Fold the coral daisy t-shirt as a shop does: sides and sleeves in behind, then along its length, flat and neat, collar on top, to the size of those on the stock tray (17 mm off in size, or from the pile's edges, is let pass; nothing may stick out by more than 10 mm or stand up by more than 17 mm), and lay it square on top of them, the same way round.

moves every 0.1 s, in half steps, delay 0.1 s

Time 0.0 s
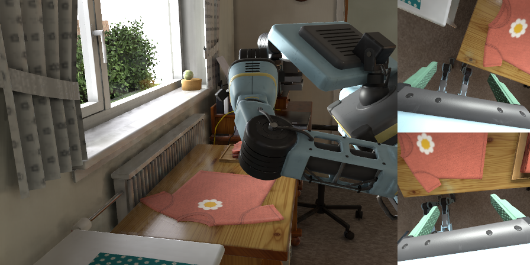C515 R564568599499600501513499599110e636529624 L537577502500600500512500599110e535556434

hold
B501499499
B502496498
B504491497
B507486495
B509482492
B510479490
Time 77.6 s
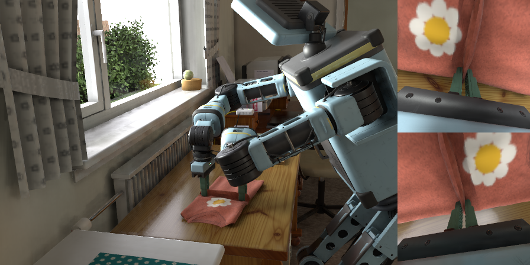C515 R503643585502600499461500408007e531568654 L535643571498600500539501592008e527584495

R491476477 L490474479
R490476479500500502500 L491476477
R490476479 L490476479
R492476479 L492476479
R492476479 L492476479498500498500
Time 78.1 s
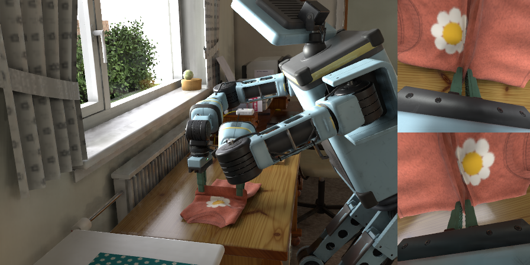C515 R500637579501600499461499408007e529565649 L533637566498600500539501592008e526580489

R490476479 L490476479
R490476479 L490476479
R492476481 L492478479
R492476479 L492478479
R490478481 L492476481
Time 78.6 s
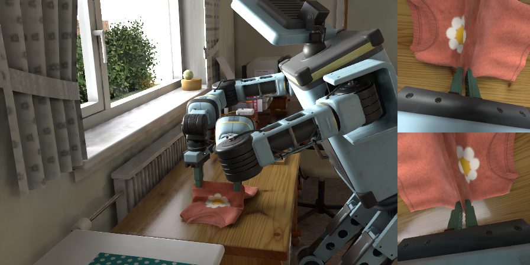C515 R498630574501600499461500408007e527562644 L531630560499600500539501592008e526577484

R492478479 L490476481e498476480
R492476481 L492478481
R492476481 L492476479
R492478479e496484479 L492476479500500500500
R490476479e497482477 L490476481
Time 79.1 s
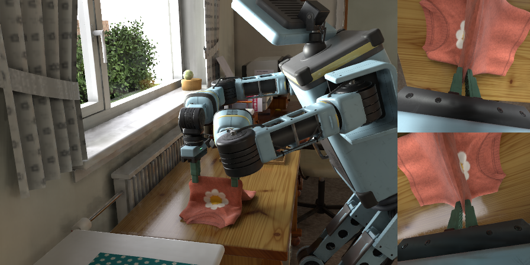C515 R496624568501600499461500408007e526559638 L528624555499600500539501592008e526571478

R490476479e497484477 L492478481
R490476481 L492478479
R492478481 L490476479
R492476479 L490474481
R492476479 L492476481
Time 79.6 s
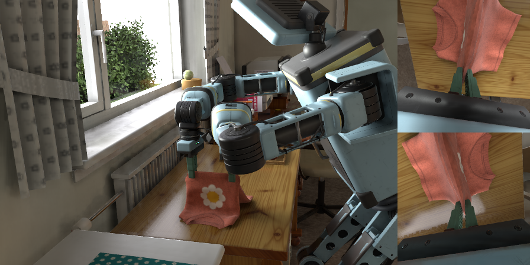C515 R493617563501600499461499408007e525556633 L526617549499600500539501592008e527568473

R492476479 L492478481
R492476481 L492478479
R492478479 L492476479
R490478481 L492476479
R490476481 L490476481
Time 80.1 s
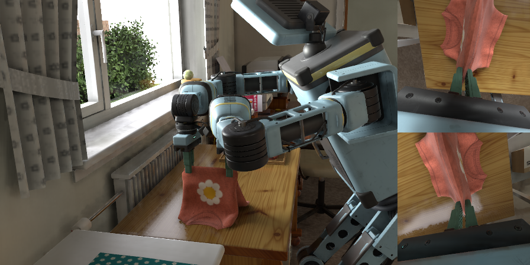C515 R491611557501600499461499408007e525553626 L524611544499600500539501592008e529564468

R492476481 L492478481
R492476479 L492478481
R494478483 L494478483
R495480487 L493478487
R495480491 L495480491
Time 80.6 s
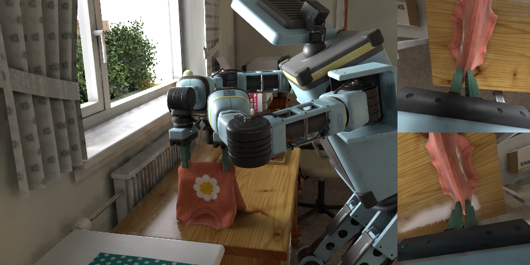C515 R489604552502600499461500408007e526550620 L522605539499600500539501592008e530560463

R495480491 L497480492
R497480490 L497480492
R497480490 L495480491
R497480492 L495480489
R497480492 L495480489
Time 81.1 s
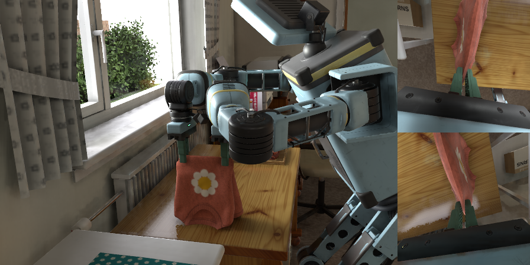C515 R488599550502600499461499408007e526547616 L520599536499600500539501592008e531558462

R497480494e503482490 L497480494
R498480498 L500480498
R498480500 L500480500
R500480500 L500480500
R500480498 L500480500e498478500
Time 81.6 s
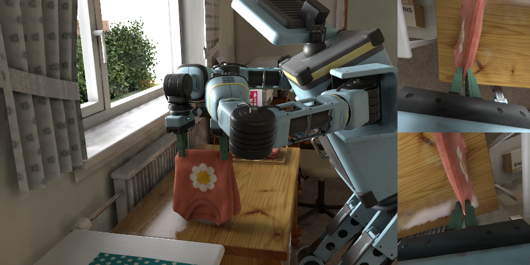C515 R487594548502600499461499408007e527543614 L520594535499600500539501592008e531555461

R500480498 L500480500e500470496
R500480498 L500480498e503470494
R500478500 L498480500e503474494
R500490500 L500488500
hold
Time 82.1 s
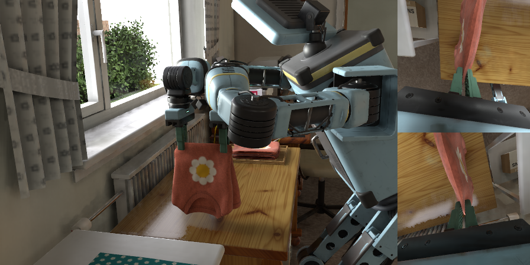C515 R487588548501600499461499408007e527541614 L520588535499600500539501592008e531548460

hold
R500500500
hold
hold
hold
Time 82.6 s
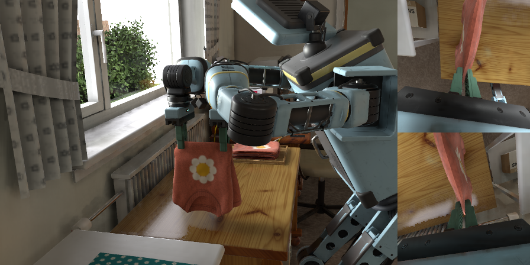C515 R487588548501600499461499408007e527540613 L520588535499600500539501592008e531548460

hold
hold
hold
hold
hold
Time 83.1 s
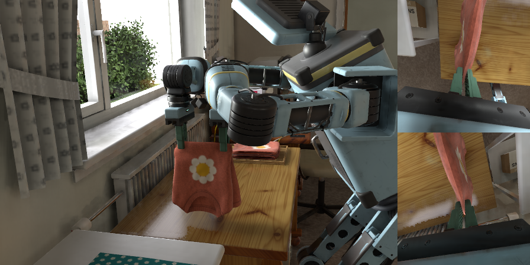C515 R487588548501600499461499408007e527540613 L520588535499600500539501592008e531548460

hold
hold
hold
hold
hold
R500500502 L498500500502500500500
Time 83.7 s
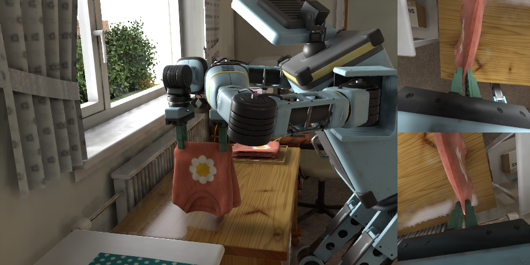C515 R487588548501600499461499408007e527540613 L520588535499600500539501592008e531548460

R498498504502502500500 L496500502
R497498508502504500500 L496498502502504500500
R497498510500506500500 L494498503500506500500
R494498513500508500500 L491498505500508500500
R492496515500510500500 L489496505500510500500
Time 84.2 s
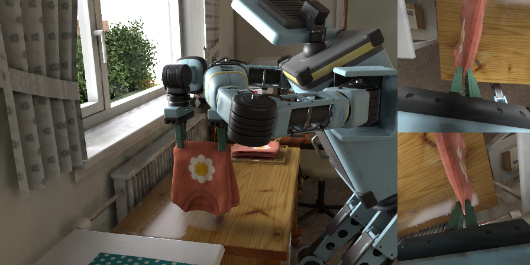C515 R487587550501600499458500409007e527540614 L518588535499600501541500591008e531548460

R492494519500512500500 L485496504500512502500
R491494521500512500500 L483494506500512502500
R491494523500514500500 L483494508500514500500
R491494525500516500500 L481494510500516500500
R489494527500518500500 L478494512500518500500
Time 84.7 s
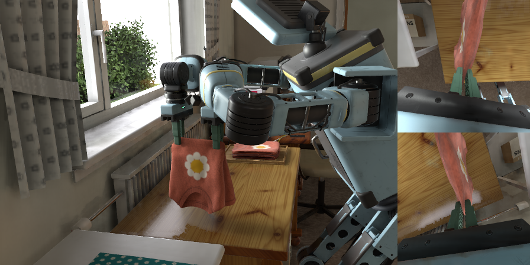C515 R484586555501600499448500415007e526540618 L514586537499600501552500586008e530548463

R489494529500518500500 L476492511500518500500
R490494531500520500500 L475492511500520500500
R490492531500520500500 L475492511500520500500
R488492531500522500500e499490522 L472492513500522502500
R488492531500522500500e501490524 L470492513500522502500
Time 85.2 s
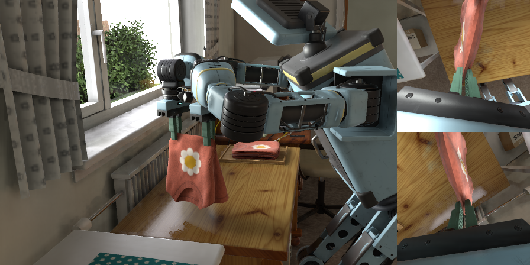C515 R482584563501600499433500426007e526539625 L508584540499600501566500575008e528547467

R490492533502522500500e503492527 L470492515500522500500
R490490535500522500500 L470492515500522500500
R490492535500524500500 L468494516500524500500
R490492533500524500500 L468492516502524502500
R490492531500522500500 L468492516502524502500
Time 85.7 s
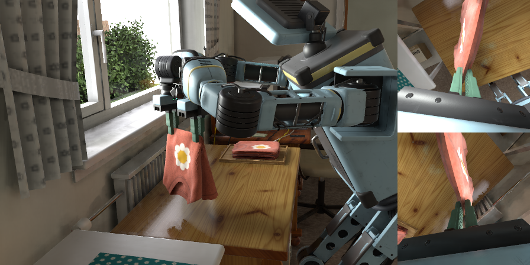C515 R479582572501600499419500442007e526537632 L499582544499600501581500559008e525546473

R490492531500522500500 L466490516500524500500
R490492531500524500500 L466492518500522500500
R490492531500524500500 L468492518500522502500
R492492531500522500500 L468492518500522502500
R493492527500522500500 L468490518500522500500
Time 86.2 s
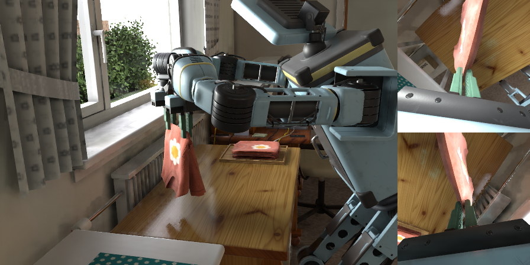C515 R476580581500600498408500460007e527537638 L490580549499600502591500540008e523545480

R493492527500522500500 L468492518500522500500e495488528
R493492525500522500500e504490515 L470492519500522502500e495488528
R493492523500520500500 L472494519500520502500e494490532
R493492523500518500500 L472492517500518500500
R493494521500518500500 L472494517500518500500
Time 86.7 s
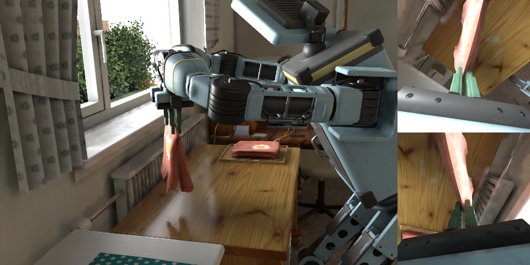C515 R475578588500600498402500479007e528535642 L482578554500600502598500522008e521542488

R494496519500518500500 L474496515500516502500
R494494517500516500500 L476494513500514502500
R496494516500514500500 L480494514500514500500
R498494514500512500500 L482496512500514500500
R497496512500510500500 L485496510500510502500
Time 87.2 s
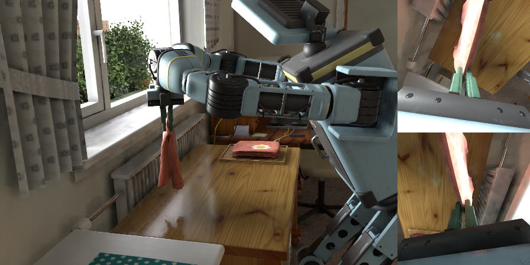C515 R473576593500600498400500493007e528535645 L476577558500600502600500507008e521540497

R497498508500508500500 L487496509500508502500
R497498506500508500500 L489496507500508500500
R499498506 L491498505
R500498504
R500498502500502500500 L498500502500502500500
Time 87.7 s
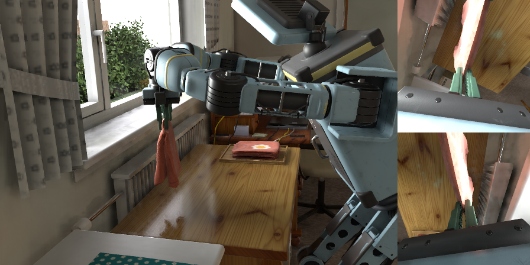C515 R473576595500600498400500499007e529534647 L473576560500600502600500501008e520539501

hold
hold
hold
hold
hold
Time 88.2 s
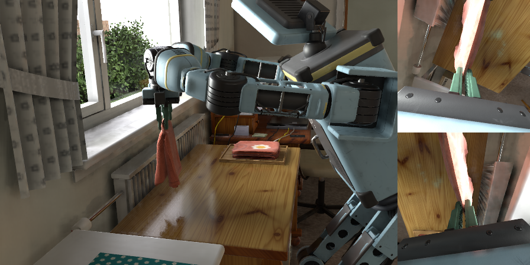C515 R473576595500600498400500500007e529534647 L473576560500600502600500500008e520539502

hold
B499498499
B498496498
B497492498
B497489497
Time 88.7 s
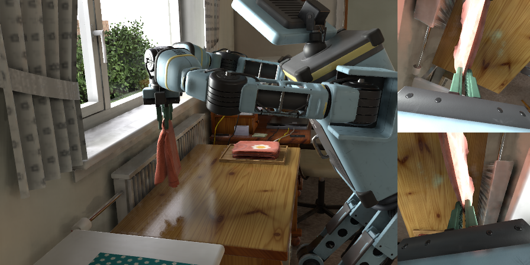C515 R473576596500600498400500500007e529534648 L473576561500600502600500500008e521539503

B496486496
B494483495
B493480494
B492478493
B491475492
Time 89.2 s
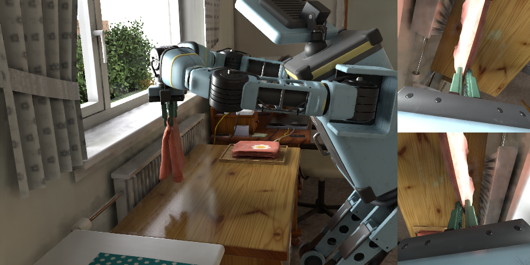C515 R477576608500600498400500502007e534534657 L477576573500600502600500498008e523539512

B490472492
B489470491
B489468490
B488467489
B488465489
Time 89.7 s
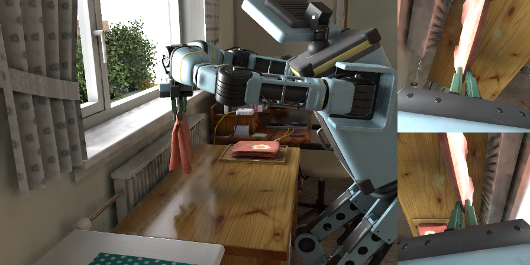C515 R485576628500600498400500506007e543534675 L483576593500600502600500495008e527539530

B487464489
B487462489
B486461488
B486461488
B486461488
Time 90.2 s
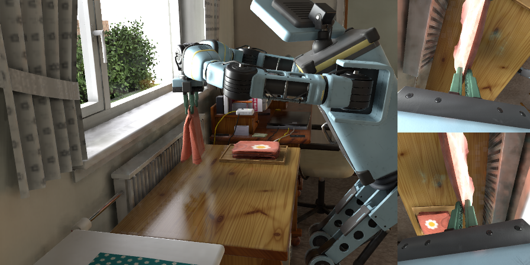C515 R497576654500600498400500510007e556534698 L493576619500600502600500490008e534539554

B486461488
B486460488
B486461488
B486461488
B487462489
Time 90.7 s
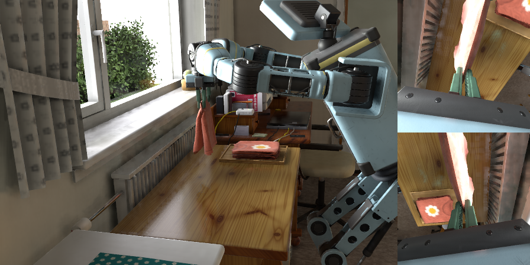C515 R509576680500600498401500514007e571534721 L504576646500600502599500486008e542539579

B487464489
B487465489
B488467490
B489469491
B490471491
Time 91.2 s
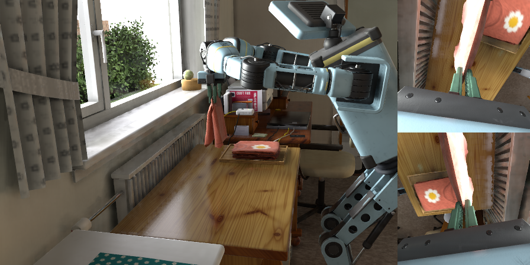C515 R522576703499600498402500518007e585534742 L516576669500600502598500482008e551539601

B491472491
B491475492
B492478493
R500500498 B493481494
B494483495
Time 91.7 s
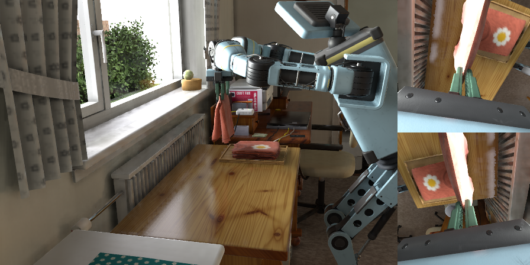C515 R532576720499600498402500521007e596534757 L524576686500600502598500479008e558539617

B495486496
B497489497
B498493498
B498496499
hold
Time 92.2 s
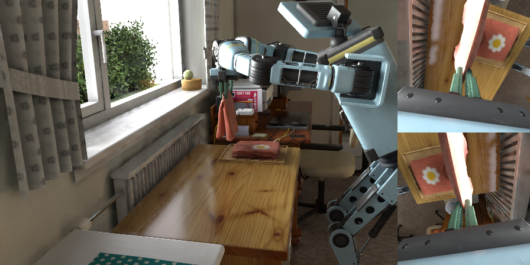C515 R536576727499600498403500522007e602534765 L528576693500600502598500478008e561539625

hold
hold
hold
hold
hold
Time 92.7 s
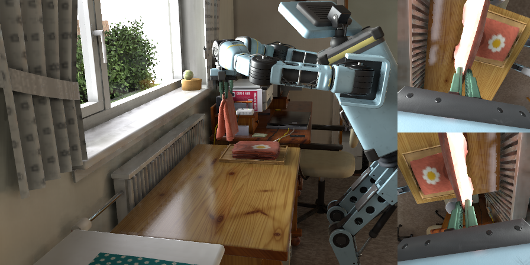C515 R536576727500600498403500522007e602534765 L528576693501600502598500478008e562539625

hold
hold
hold
R496506502 L496504502
R492510503 L492510503
R487512505 L487512505500502500500
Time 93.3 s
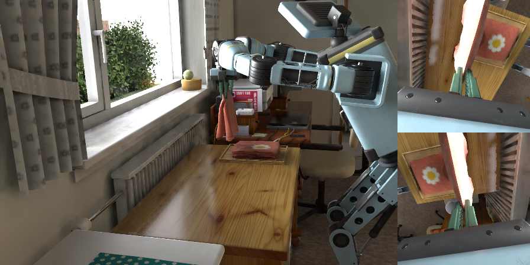C515 R536576727499600498403500522007e602534765 L528576693500600502598500478008e562540626

R487512505500502500500 L487510507
R489512505 L489510507
R490512503 L489512505
R490516503 L490516503
R490520503 L492522503
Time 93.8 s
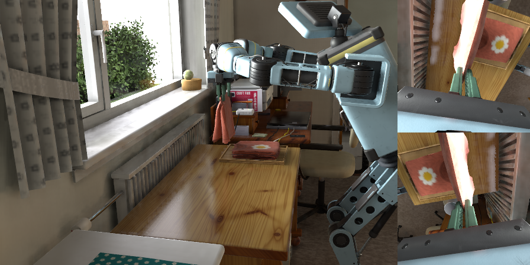C515 R533579728500600498403500523007e601536763 L525579694501600502597500477008e562541628

R489522505 L491524505
R491522505 L489522505
R492524503 L489522505
R492522503 L492522503
R498520502500500502500 L498520500500502502500
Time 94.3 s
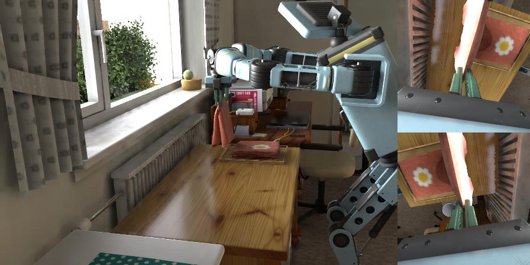C515 R530585729500600498403500523007e600540762 L522585695501600502597500477008e563544631

R504516498 L504516498502502504500
R508514499502500504500 L508514499502500504500
R508514497 L508514497
R508514499 L508514499500500502500
R508514499500500502500 L508514499502500502500
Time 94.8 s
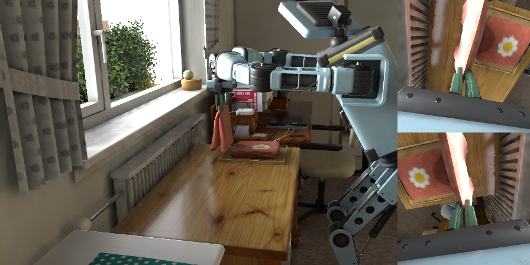C515 R531590729497600499403498523007e601542764 L523590695498600502597502477008e562547628

R514514498502502504500 L514512498502500504500
R521512494501502506500e513498526 L521510494502500504500
R525510493501500506500 L525510493501500506500
R525508495501500506500 L525512493
R525512495500500504500 L525512495502500504500
